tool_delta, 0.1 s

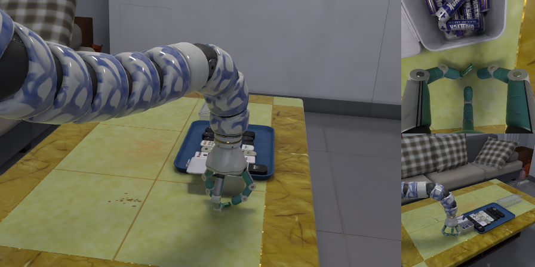R 76 580 1041, 0 100 0, 65 0 -76, 36, tips 0 -26 133, 23 13 133, -23 13 132. Camera 594, 1 36 93, 100 -4 0

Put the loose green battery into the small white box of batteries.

R499500505500500500501t500500500i500500500m500500500
